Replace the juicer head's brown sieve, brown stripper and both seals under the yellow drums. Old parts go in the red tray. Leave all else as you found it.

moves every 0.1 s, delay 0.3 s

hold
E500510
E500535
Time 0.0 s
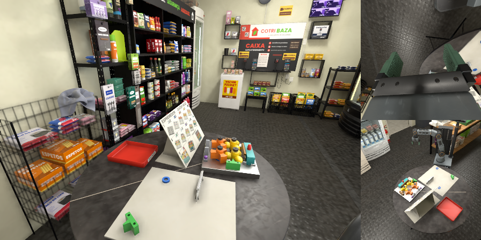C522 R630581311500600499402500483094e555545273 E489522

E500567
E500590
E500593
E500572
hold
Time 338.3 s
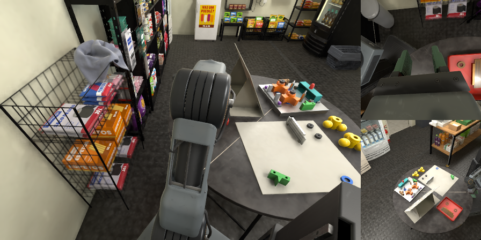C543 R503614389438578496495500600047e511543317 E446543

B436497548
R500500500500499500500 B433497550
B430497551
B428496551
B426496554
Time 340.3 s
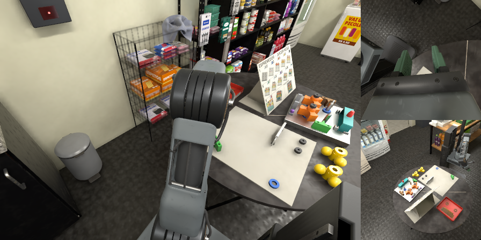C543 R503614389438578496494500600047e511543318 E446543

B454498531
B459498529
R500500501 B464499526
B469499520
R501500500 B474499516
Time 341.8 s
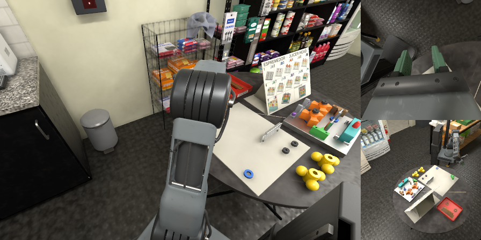C543 R503614389438578496494500600047e513543316 E446543

R525506484500507500500
R531509481500509500500
R534510479500509500500
R535510479500509500500
R535511479500510500500
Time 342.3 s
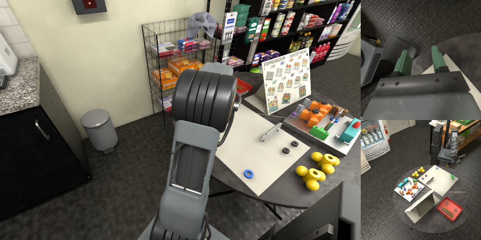C543 R511616384438578501501500600047e514542313 E446543

R536512479499510500500
R536511479499510499500
R536511479500510499500
R536510478500509500500
R537509478500509500500
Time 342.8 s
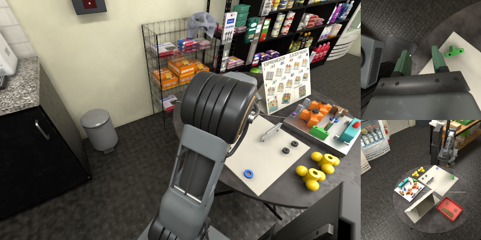C543 R529621373438578512519500598047e519540307 E446543

R537509479500510500500
R536509480499510500500
R535510480499509500500
R534512480500509499500
R531516480500508499500
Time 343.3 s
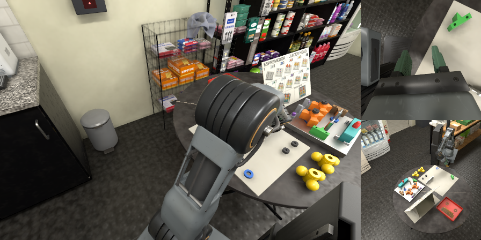C543 R549626362441577523537500593047e525541303 E446543

R528521481499506500500
R524529484499503500500
R519535487
R513534490500501499500
R509529491
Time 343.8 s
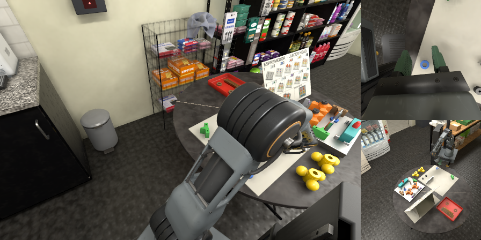C543 R565635351445578530549501587047e534544302 E446543

R506522492
R506517494
R504511497
R503506498
hold
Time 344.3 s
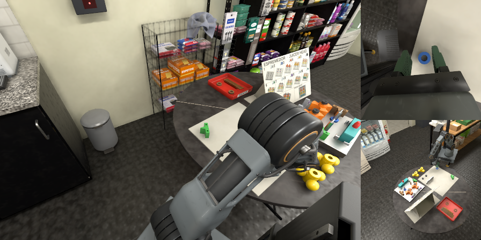C543 R571650346445578531550501587047e544550304 E446543

R500501500
hold
hold
R500502500
R500504501
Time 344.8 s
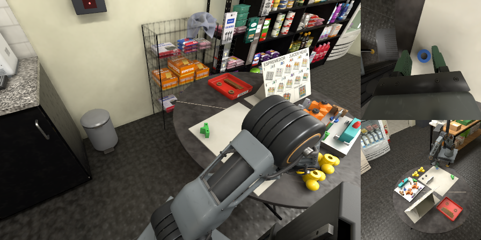C543 R572653345446578531550500587047e547552304 E446543

R499506502
R498507503
R498508502
R499508502500500500503
R500507501
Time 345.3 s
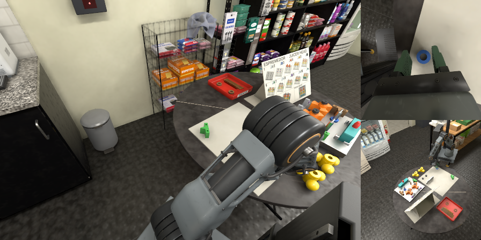C543 R572655346446578531550501587047e547553305 E446543

R500505501
R500503500
R500502500500499500496
hold
R500500500500500500500
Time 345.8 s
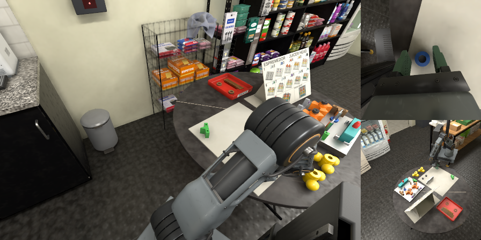C543 R571658347446578531550501587050e549554306 E446543

R500500500500500500506
hold
hold
hold
hold
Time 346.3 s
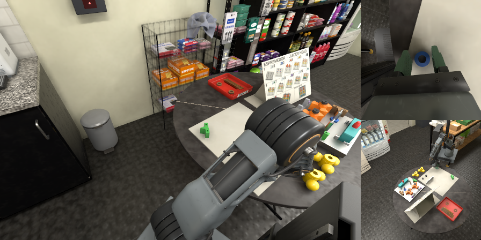C543 R571658347445578530549501587046e549555306 E446543

R500501500
R500502500
R500503500
R500503500
R500503500
R501504500
R501504500
R500503499
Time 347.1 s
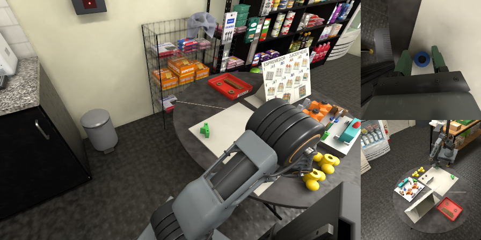C543 R571660347445578530549501587046e550555307 E446543

R500502499
hold
hold
R500502500500500500460
R500502500500500500460
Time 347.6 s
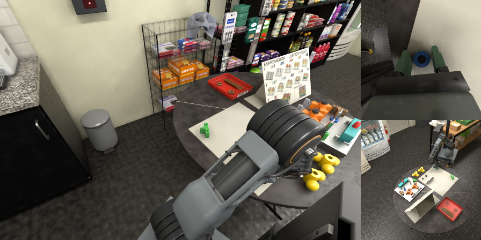C543 R572661347445578531549500587046e551556307 E446543

R500502500500500500460
R500502500500500500460
R500502501500500500490
R500502501500500500490
R499502501500500499490
hold
R499502500500500500500
hold
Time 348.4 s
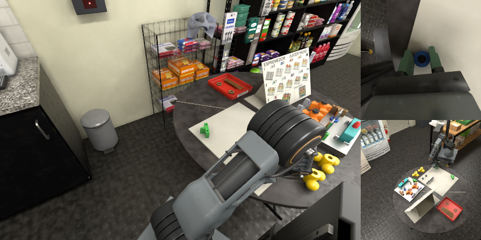C543 R572661347445578531549500587036e551556307 E446543

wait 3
R499493500
R498483500
R496470501
R493463503
R487464508500498500500
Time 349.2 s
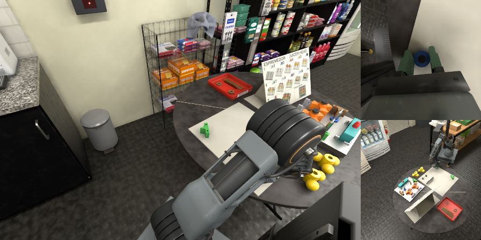C543 R571659346446578531549500587036e550556307 E446543

R480470513500495500500
R471477516500493501500
R465483518500492501500
R463484520500491501500
R465483522500491500500
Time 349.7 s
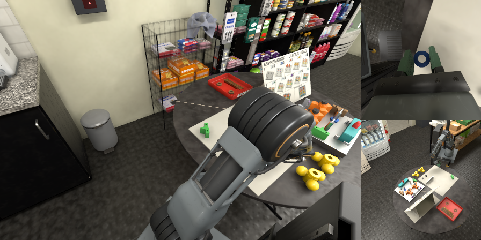C543 R565642351445578528545500589036e539547304 E446543

R464482521500491500500
R463481520500491500500
R462482521501491501500
R463484523501491501500
R464485523500491501500
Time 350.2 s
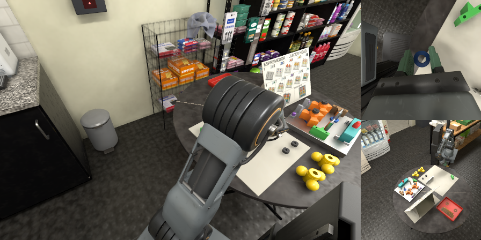C543 R545633361441578518530501595036e528543305 E446543

R464484522500491500500
R463483521500492500500
R461483521500492500500
R461483522501491501500
R463483521501491501500
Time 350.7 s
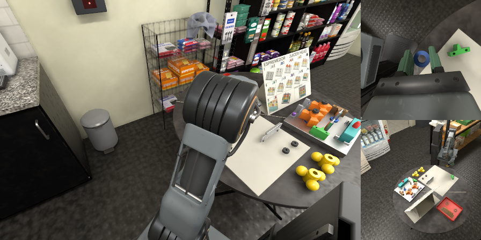C543 R526625373438578508514501599036e519541308 E446543

R469485518500493501500
R475487514500494500500
R481491511500495500500
R486493509500496500500
R491496506
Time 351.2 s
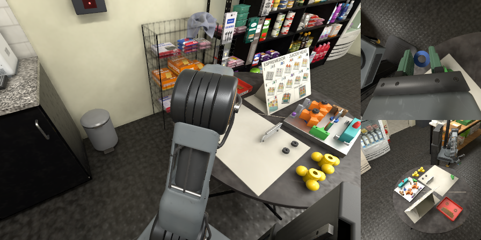C543 R508616383438578499500501600036e514541311 E446543

R495497503
R497499501
hold
R500500500
hold
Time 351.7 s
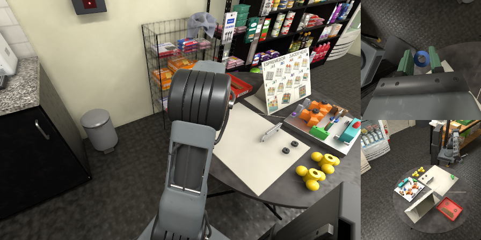C543 R502613387438578496495501600036e512542314 E446543

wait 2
B499500500
B496500503
B491500507
B486500511
B481500514
B477500518
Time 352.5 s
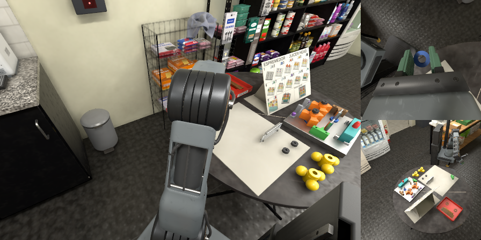C543 R502613387438578496495501600036e512542313 E446543

B472499522
B468499526
B463499527
R500500500500499501500 B459499529
B455499534
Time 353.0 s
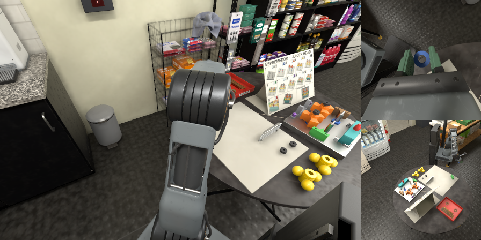C543 R502613387438578496495501600036e512542313 E446543

B451498538
B447498541
B444498542
R500500500 B441498544
B438497548
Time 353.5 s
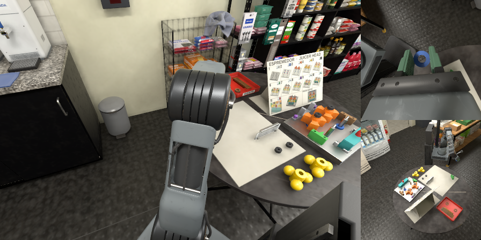C543 R502613387437578496494501600036e512542314 E446543

B435497550
B432497551
B430497552
B428496555
B427496556
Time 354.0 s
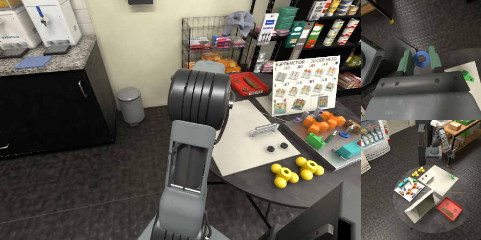C543 R502613387437578496494500600036e512542314 E446543

R500500500 B425496556
B424496557
B423495558
B422495559
B422495557
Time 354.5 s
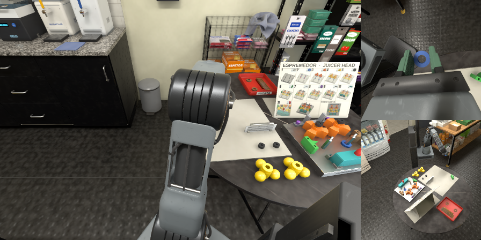C543 R502613387437578496494500600036e512542314 E446543

B423496556
B423496557
B424495557
B425495558
B426496554
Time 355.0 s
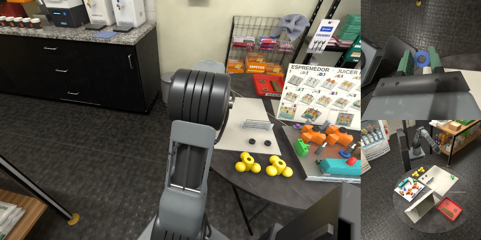C543 R501613387437578496494500600036e512542314 E446543

R500500500 B427496552
B429496553
B432496552
B435496549
B437497547
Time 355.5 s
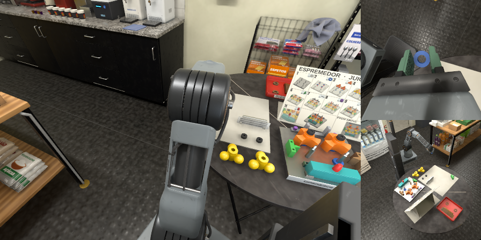C543 R501613387437578496494500600036e512542314 E446543

B439497543
B443497541
B447497539
B450498535
B453498531
